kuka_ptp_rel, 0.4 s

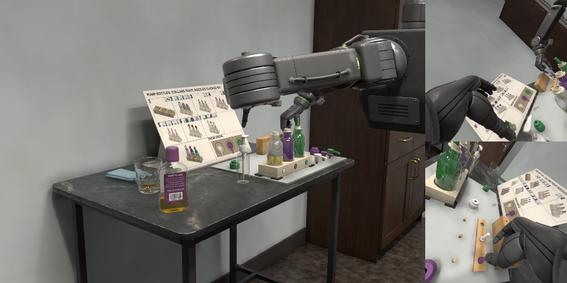R joints 90 56 -111 76 130 -45 -60, 572 -293 79, -1 1 -100, 50 87 1, 12, tips 13 22 105, 13 57 105, 5 36 62, -8 34 55, -18 33 50. L joints 76 76 -91 134 6 -17 75, 476 135 220, 48 -43 -77, -57 51 -64, 80, tips 13 7 104, 18 -86 105, 3 -85 106, -11 -86 103, -24 -86 87. Torso joints 657. Base. Camera -310 1153 397, 65 -73 -20, -75 -66 -1

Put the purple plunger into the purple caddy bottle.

R: PTP_REL {A1 -2.60, A2 -0.73, A3 1.14, A4 -1.69, A5 0.41, A6 0.65, A7 -1.74}
R: GRIP(12.4)
L: GRIP(79.8)
